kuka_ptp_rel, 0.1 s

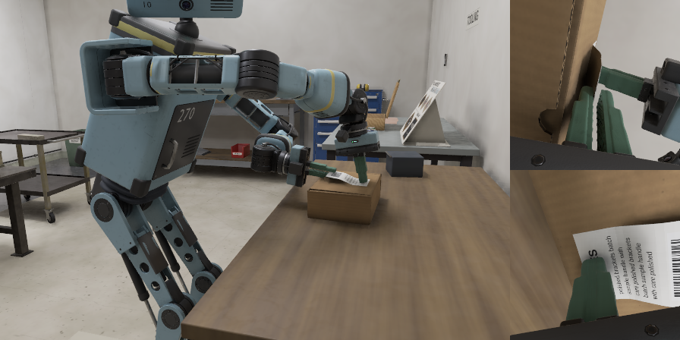R joints 115 2 -109 61 90 -69 -24, 615 -1 90, 20 -2 -98, -98 8 -21, 0. L joints 71 18 -90 107 -34 -87 0, 526 7 98, 99 -5 -14, 14 -1 99, 6. Torso joints 436. Base. Camera 686 -1149 378, -31 92 -23, 95 32 -1

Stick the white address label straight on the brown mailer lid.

R: GRIP(3.7)
L: GRIP(8.2)
